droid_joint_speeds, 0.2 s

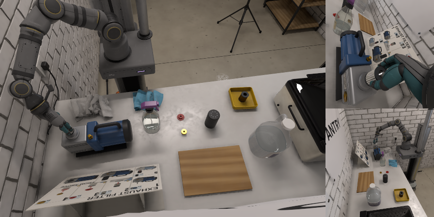R joints 72 47 48 84 4 53 -80, 490 -214 204, -1 1 -100, 75 66 0, 33, tips 12 16 105, 18 61 105, 3 61 105. Torso joints 594. Base. Camera 882 142 923, -51 6 -86, 14 99 -2

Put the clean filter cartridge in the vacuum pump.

[-0.02, 0.09, -0.04, 0.02, -0.02, -0.09, -0.05, 0.78, 0.000, 0.000, 0.000, 0.000, 0.000, 0.000, 0.000, 0.000, 0.000, 0.000, 0.000, 0.000, 0.00]
